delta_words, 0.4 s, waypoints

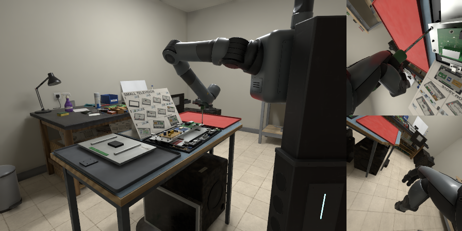R 983 186 1140, 0 100 0, -53 0 84, 63, tips 16 7 123, 27 86 125, 6 86 125, -16 86 121. L 142 202 1279, -79 22 57, -61 -38 -70, 0, tips 23 -35 94, 25 -42 68, 6 -41 67, -13 -38 60. Base. Camera 370, 0 22 98, 100 1 0

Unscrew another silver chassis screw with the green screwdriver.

R right 1 down 1 close 1t500501500i500499500m500501500r500500500 L left 13 down 1 near 27 ccw 27 tipleft 1t500499499i500501499m500498495r500499500 B500500500
